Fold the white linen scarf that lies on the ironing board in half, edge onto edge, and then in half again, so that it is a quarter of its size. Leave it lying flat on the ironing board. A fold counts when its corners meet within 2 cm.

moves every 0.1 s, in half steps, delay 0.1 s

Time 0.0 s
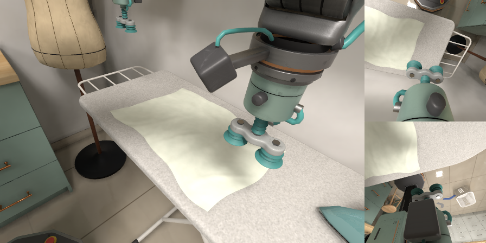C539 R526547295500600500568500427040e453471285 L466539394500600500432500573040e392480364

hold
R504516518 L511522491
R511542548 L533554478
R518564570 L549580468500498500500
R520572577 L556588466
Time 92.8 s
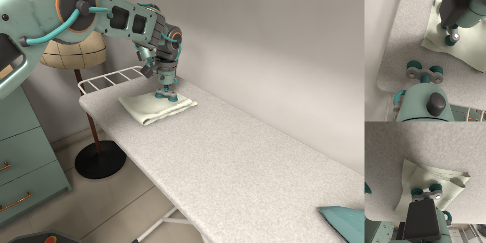C539 R493587392500600500594500465040e460509321 L483584419536587466429502430040e399517398

R507472481500496500500 L533502490506458519500
R508482477500494500500 L539506490506454519500
R508490477500494500500 L541508491509450518500
R507492479500496500500 L539510490509450516500
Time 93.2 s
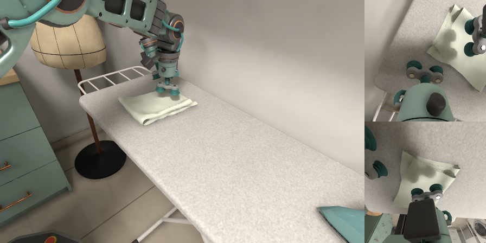C539 R495582388500600500595500468040e461504317 L490585418532592479452497412040e405517390

R505494480499496502500 L535514491509456511500
R505494485500496500500 L528524493507464509500
R503498492 L518534498507478505500
R501500498 L506540500
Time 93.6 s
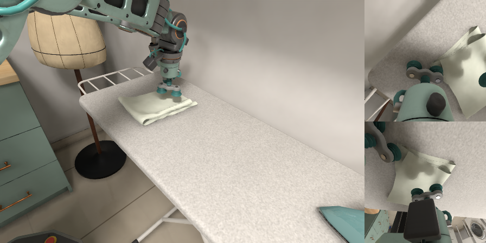C539 R496581385500600501596500471040e462501315 L497589416528596493480499402040e411521384

L500526500500498500500
L500510500
L503504499500502500500
L508504496500504500500
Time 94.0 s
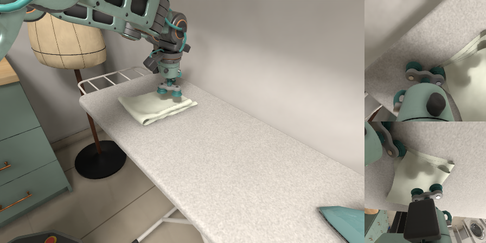C539 R496581385501600500596500471040e462501315 L497593416528596494482500402040e412523384

L510504495500506500500
L510502495500506500500
L508502494500506500500
L508498494
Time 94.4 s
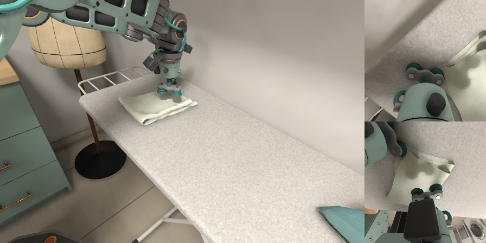C539 R496581385501600500596500471040e461501315 L499593416528596494478500402040e413526384

L508482496
L503466499500504500500
L489460502499512497500
L475464506496522492500
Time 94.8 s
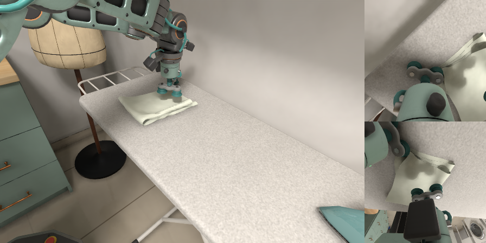C539 R496581385500600500596500471040e462501315 L500589415527596493475500403040e412523384

L463476508493534489500
L456486512492542487500
R500500500 L456494512491544484500
L454496512491544484500
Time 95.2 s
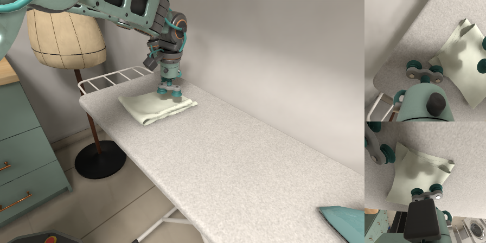C539 R496581385500600500596500471040e462501315 L492584417532593481452499412040e404516391

L454498512491544482500
L456498510492540480500e468506538
L470500507494526487500
hold
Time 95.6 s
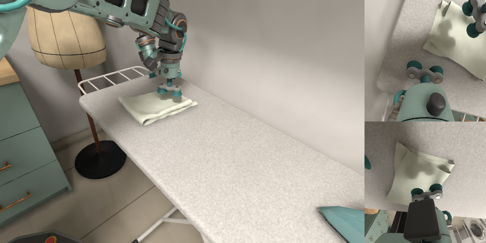C539 R496581385501600500596500471040e462501315 L483584419537587467429503430040e398516398

hold
hold
L500500500
hold
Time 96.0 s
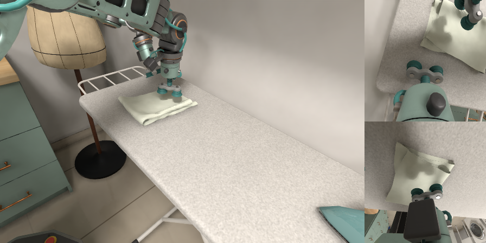C539 R496581385500600500596500471040e462501315 L483584419536586465428502431040e398517399

R499500504 L509500499501488498500
R494502511499500502500 L522500497502468494500
R491502514499502502500 L533500497501454490500
R490504516 L537500496498450489500
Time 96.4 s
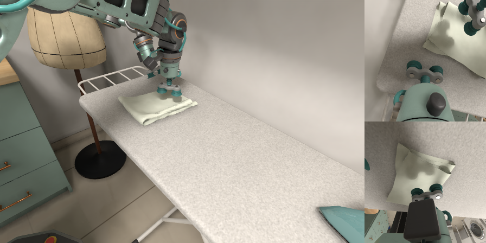C539 R495581386500600500596500471040e461503317 L486584419543586471438504421040e398512396

R492504518500502500500 L537500496494450485500
R493508519500502500500 L537500496493450483500
R494512517500502500500 L537502496491450482500
R492514516500502500500 L540502495490452480500
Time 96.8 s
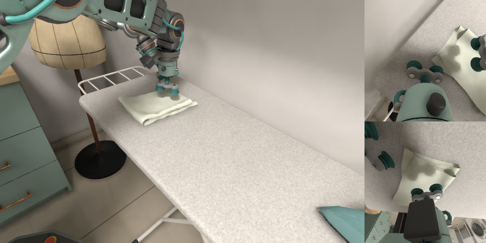C539 R493582390499600500595500469040e460506319 L493584418559579486471505405040e399508393

R493522514 L534506495489460482500
R496532511 L522514497493472485500
R498538506 L513522500497484490500
R499538502 L506528500
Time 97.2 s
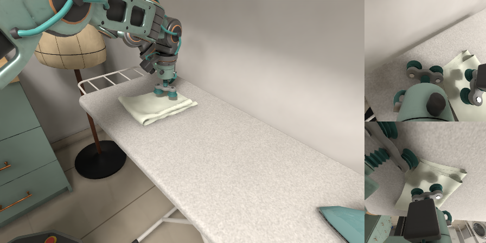C539 R492587392499600500595501468040e460511322 L499586418570571498496501400040e400510392

R500528500 L501522498
L499512497
R496502501
R493500502500496500500
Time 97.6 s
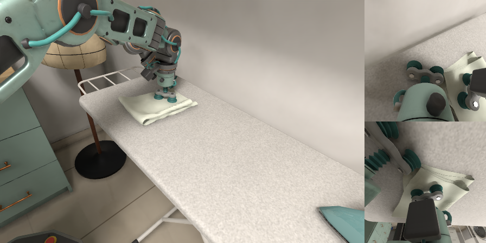C539 R492592392499600500595500468040e461512322 L500590418571571499497501400040e401511393

R490502503500492500500
R490502503500492500500 L502500501
R488502504500492500500
R488500504500492500500 L500500500498500499500
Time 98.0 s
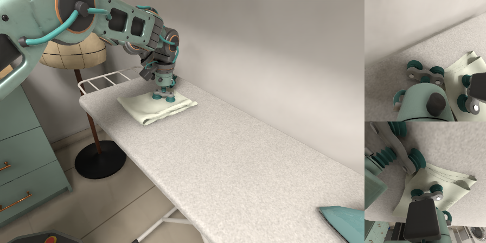C539 R490592393499600500596500473040e460512323 L500590418571571499497501400040e401511393

R490500503500494500500
R496502501500496500500
R498502499
hold
